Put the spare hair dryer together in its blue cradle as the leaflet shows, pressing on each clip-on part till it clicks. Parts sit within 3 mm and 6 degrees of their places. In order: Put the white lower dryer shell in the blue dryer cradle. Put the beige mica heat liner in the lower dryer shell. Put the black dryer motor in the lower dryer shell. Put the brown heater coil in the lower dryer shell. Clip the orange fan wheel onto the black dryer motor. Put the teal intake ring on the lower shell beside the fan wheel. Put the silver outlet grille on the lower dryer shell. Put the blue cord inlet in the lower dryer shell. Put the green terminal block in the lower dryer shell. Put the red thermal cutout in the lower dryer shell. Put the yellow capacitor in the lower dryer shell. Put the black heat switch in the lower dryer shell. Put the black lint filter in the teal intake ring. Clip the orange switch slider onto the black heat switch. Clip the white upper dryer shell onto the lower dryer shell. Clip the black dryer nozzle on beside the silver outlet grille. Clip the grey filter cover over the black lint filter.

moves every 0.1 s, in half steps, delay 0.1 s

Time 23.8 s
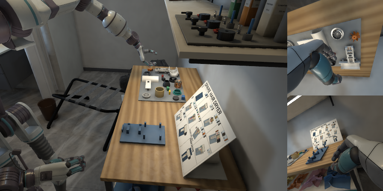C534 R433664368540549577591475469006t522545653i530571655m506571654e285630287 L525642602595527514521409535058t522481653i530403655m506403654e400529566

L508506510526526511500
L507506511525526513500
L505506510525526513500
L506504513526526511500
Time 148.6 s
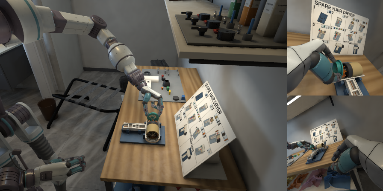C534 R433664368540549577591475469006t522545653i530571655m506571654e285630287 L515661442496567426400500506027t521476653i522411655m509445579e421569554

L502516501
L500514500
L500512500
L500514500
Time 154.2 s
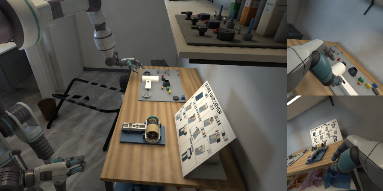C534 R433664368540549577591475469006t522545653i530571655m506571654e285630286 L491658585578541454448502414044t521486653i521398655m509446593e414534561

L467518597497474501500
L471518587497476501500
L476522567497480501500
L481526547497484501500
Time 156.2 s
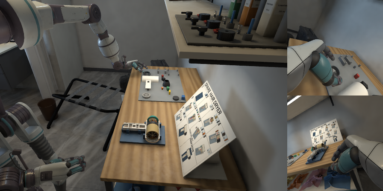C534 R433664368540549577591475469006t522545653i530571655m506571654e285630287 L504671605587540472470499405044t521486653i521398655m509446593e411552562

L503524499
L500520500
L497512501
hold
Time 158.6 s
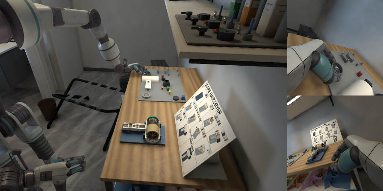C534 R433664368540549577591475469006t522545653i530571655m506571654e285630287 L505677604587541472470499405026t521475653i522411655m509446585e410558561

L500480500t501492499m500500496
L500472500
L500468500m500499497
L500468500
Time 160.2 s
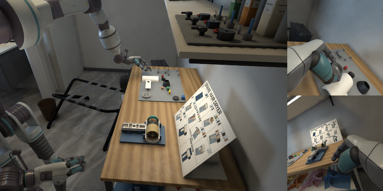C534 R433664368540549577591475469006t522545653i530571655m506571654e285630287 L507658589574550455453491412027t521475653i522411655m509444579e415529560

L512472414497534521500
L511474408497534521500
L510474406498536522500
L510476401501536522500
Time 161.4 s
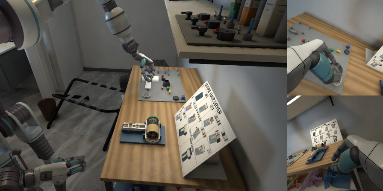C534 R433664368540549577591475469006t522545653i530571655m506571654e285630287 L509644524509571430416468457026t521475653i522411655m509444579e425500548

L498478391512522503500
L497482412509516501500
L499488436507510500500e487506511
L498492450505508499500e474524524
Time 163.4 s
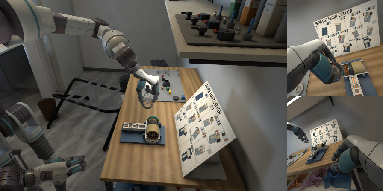C534 R433664368540549577591475469006t522545653i530571655m506571654e285630287 L507635437499598480401496488026t521475653i522411655m509444579e428574548

L512524402537514497500
L513530408539512498500
L514536415538510499500
L515542420538510499500
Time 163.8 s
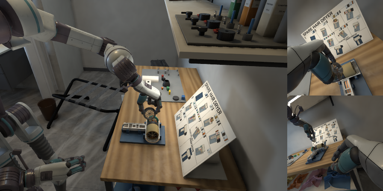C534 R433664368540549577591475469006t522545653i530571655m506571654e285630287 L510639418501600506400501496026t521475653i522411655m509444579e443596523

L518552427537510501500
L517558436534510502500e543524397
L512562456525506501500
L509558477514504499500
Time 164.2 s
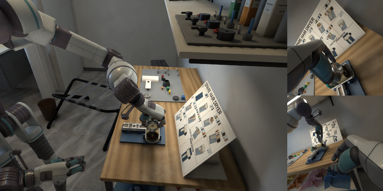C534 R433664368540549577591475469006t522545653i530571655m506571654e285630287 L514649404501595531400500503026t521475653i522412655m509444579e454605499

L501552494507502500500
L499536502
L499518502
L500506500
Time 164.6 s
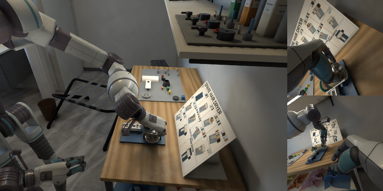C534 R433664368540549577591475469006t522545653i530571655m506571654e285630287 L515659401502592538400500505026t521475653i522412655m509444579e454608493

hold
hold
L497502501503500499500
L494504499505500499500
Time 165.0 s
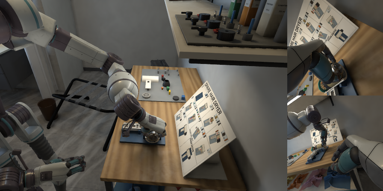C534 R433664368540549577591475469006t522545653i530571655m506571654e285630287 L515660401502593538400500505026t521475653i522412655m509444579e454609493

L495506497505502499500
L497504498504502500500
hold
L498500499
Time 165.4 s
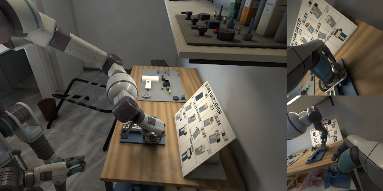C534 R433664368540549577591475469006t522545653i530571655m506571654e285630287 L514661401503591541400500506026t521475653i522412655m509444579e454609492

hold
hold
hold
L500500500502498501500
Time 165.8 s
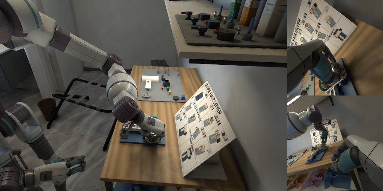C534 R433664368540549577591475469006t522545653i530571655m506571654e285630287 L514661401502591541400500506026t521475653i522412655m509444579e454609492

hold
L500500500
L500504500
L499510502
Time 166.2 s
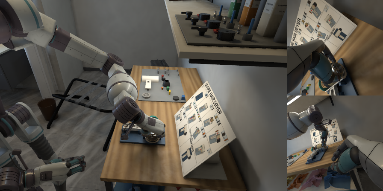C534 R433664368540549577591475469006t522545653i530571655m506571654e285630287 L514661401502591542400500505026t521475653i522412655m509444579e454609491

L500514500
L500514500
L500512500
L500512500
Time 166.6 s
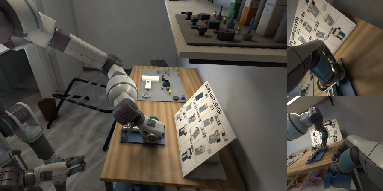C534 R433664368540549577591475469006t522545653i530571655m506571654e285630287 L513663401502591542400500505026t522475653i522412655m509444579e454610491

hold
hold
hold
Lt501496499i500504499
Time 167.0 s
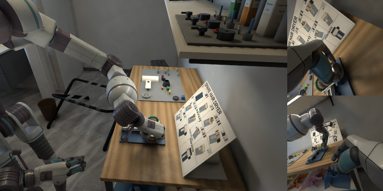C534 R433664368540549577591475469006t522545653i530571655m506571654e285630287 L513665401502591542400500505026t522475653i522412655m509444579e453611491

Lt500499500i500500501
Lt500501500i500499500
hold
Lt500501500i500499499
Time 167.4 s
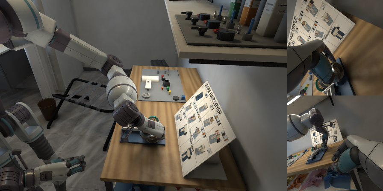C534 R433664368540549577591475469006t522545653i530571655m506571654e285630287 L513665401502591542400500505028t522475653i522410655m509444579e453611491

Lt500502500
Lt500506500i499495500m500500501
Lt500508500i499492500m500501506
Lt500505500m500502509
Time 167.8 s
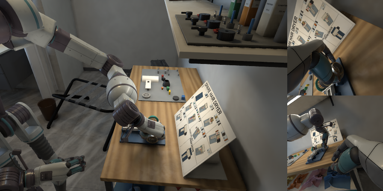C534 R433664368540549577591475469006t522545653i530571655m506571654e285630287 L513665401502591542400500505031t521478653i522408655m509444579e453611491

Li500496500m500502509
Lm500500507
Lm500499505
hold
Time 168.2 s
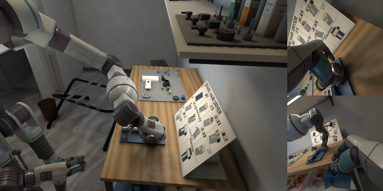C534 R433664368540549577591475469006t522545653i530571655m506571654e285630287 L513665401502591542400500505038t521483653i521402655m509447589e453611491

hold
Lm500500501
hold
L500494500
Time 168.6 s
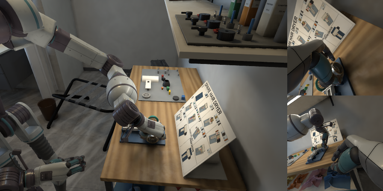C534 R433664368540549577591475469006t522545653i530571655m506571654e285630287 L513665401502591542400500505039t522483653i521402655m509446592e453611491

L500482500e507488504
L505466503498500499500
L512450507494498499500
L529444522486494496500t500496500i500504500
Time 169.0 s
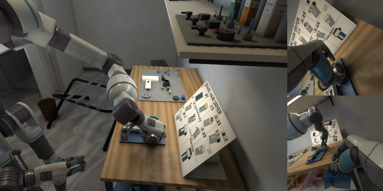C534 R433664368540549577591475469006t522545653i530571655m506571654e285630287 L514661401502591542400500505039t522483653i521401655m509446593e455609492

L555446545477488491500t500493500i501507500
L569456567474482489500t500490500i500505500e488470567
L569468583475476487500t500496500i501505500e482472569
L561474593479472488500t500497500i500505500e480476565
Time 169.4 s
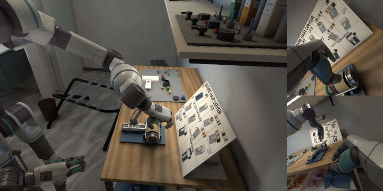C534 R433664368540549577591475469006t522545653i530571655m506571654e285630286 L524651409504596529400505496030t522477653i522407655m509446593e453604501

L554482597484470488500t500502500i500501500e477480558
L548486599488468488500t500497500i500504500m500500499e479482550
L545486599490466489500t500499500i500501500m500500501e482482543
L540492601493464491500t500499500e483484536
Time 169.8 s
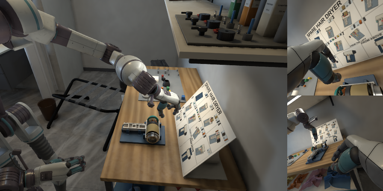C534 R433664368540549577591475469006t522545653i530571655m506571654e285630286 L536646429507598517404512474027t522475653i522410655m509446593e449599514

L540492605495464492500t500496499i501505499m500500499
L536494603494464494500t500499500i500501500m499500500
L534498602494462494500m499500500
L534498599496462495500i499498500m500500501e491488518
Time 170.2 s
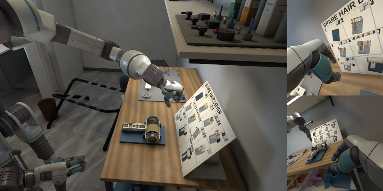C534 R433664368540549577592475469006t522545653i530571655m506571654e285630286 L545645453508599513417514446022t522472653i523413655m508446592e445596522

L532500598495464497500e496486514
L531500596494464499500e498490511
L529504592493462500500e500496504
L529504592493462500500e502496501
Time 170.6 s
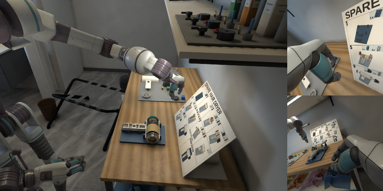C534 R433664368540549577592475469006t522545653i530571655m506571654e285630287 L551645471507599511433512427023t522473653i522412654m509446593e444594524

L530502590493464500500e504496498
L528508589493464500500e508498495
L526510588492464502500e510498492
L522512583492466502500e511498490
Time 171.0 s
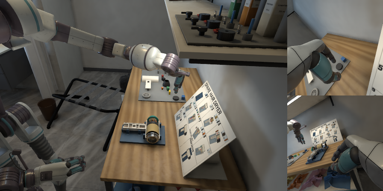C534 R433664368540549577592475469006t522545653i530571655m506571654e285630287 L557646490503600506455507411024t522473653i522412654m509446593e444593524

L520514572495470501500
L515520556496476502500
L513522540497482501500
L508518526498490499500
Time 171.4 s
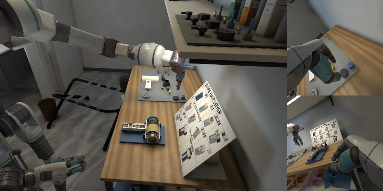C534 R433664368540549577592475469006t522545653i530571655m506571654e285630287 L561649506500600500476500403024t522473653i522412654m509446593e447593521

L501512510500496500500
hold
hold
hold
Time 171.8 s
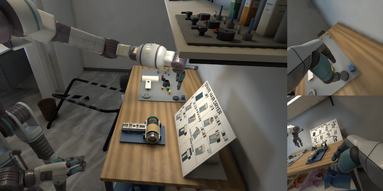C534 R433664368540549577591475469006t522545653i530571655m506571654e285630287 L562652509500600499481499402024t522473653i522412654m509446593e447594520

L514512499
L530526497
L544542493501500498500
L550550495
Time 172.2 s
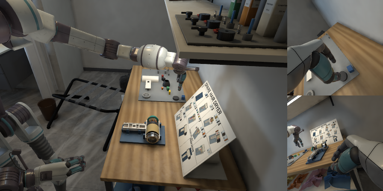C534 R433664368540549577591475469006t522545653i530571655m506571654e285630287 L565654509500600499480499402024t522473653i522412654m509446593e449595517

L538556495
L523552497
L510542499
L502532501
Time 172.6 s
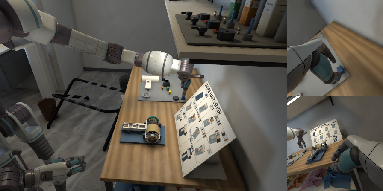C534 R433664368540549577591475469006t522545653i530571655m506571654e285630287 L573667508500600500480500402024t522473653i522412654m509446593e455598505

L500526500
L499520502
L500510500
hold
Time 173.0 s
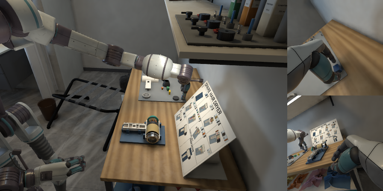C534 R433664368540549577591475469006t522545653i530571655m506571654e285630287 L573671508501600500480500402024t522473653i522412654m509446593e455599504

hold
Lt500498500
Lt500495500i501504500
Lt500495500
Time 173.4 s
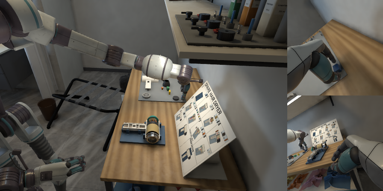C534 R433664368540549577591475469006t522545653i530571655m506571654e285630287 L573672508501600500480500402023t522472653i522412654m509446593e455600504

Lt499495500
Lt500496500i500503500
Lt500496500i500503500
Lt500496500i500503500
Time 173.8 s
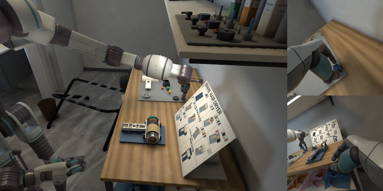C534 R433664368540549577591475469006t522545653i530571655m506571654e285630287 L573672508501600500480500402014t521466653i523417654m509446593e455600504

Lt500496500i500503500
Lt500496500i500503500
Lt500501500i500504500
Lt500498499i500502499m500500499
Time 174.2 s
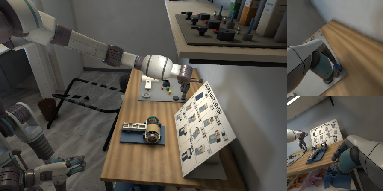C534 R433664368540549577591475469006t522545653i530571655m506571654e285630287 L573671508501600500480500402010t522463653i523419655m509446593e455600504

Lt500495499i500503499m500500496
hold
Lt500494499i500503500m500500496
Lm500500496
